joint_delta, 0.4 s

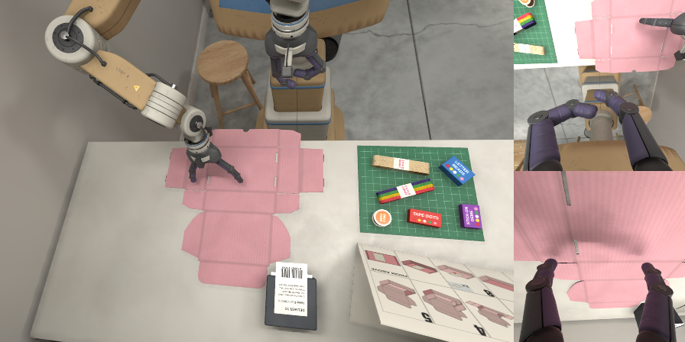R joints 79 35 -106 100 -57 -28 61, 430 -232 841, 31 5 -95, 0 100 6, 126, tips 0 -74 146, 0 74 146. L joints 125 -9 -97 98 -72 32 -69, 284 -4 1089, 0 0 -100, 0 -100 0, 0, tips 0 0 146, 0 -11 108. Torso joints 553. Base. Camera 659 20 1573, -33 -16 -93, -8 99 -15

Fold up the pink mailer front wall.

R500413480528423480637500t500500500i500499500 L504500502498498504499500t500500500i500500501 T497 B500500500
